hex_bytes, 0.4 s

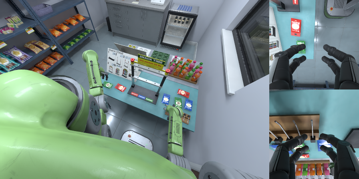R 344 854 292, 21 88 43, -90 0 44, 32, tips 18 -25 146, 18 23 146, -18 24 146, -18 -24 147. L -274 625 458, 0 100 0, -40 0 -92, 45, tips 18 31 146, 18 -30 146, -18 -30 146, -18 30 146. Base. Camera 913, 0 86 51, 100 0 0

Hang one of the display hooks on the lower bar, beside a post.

8317F187B800800800D718008507F98007B37F480079C7F38008627ED800800800800800800A46800800800800800800800800800800800800800800800
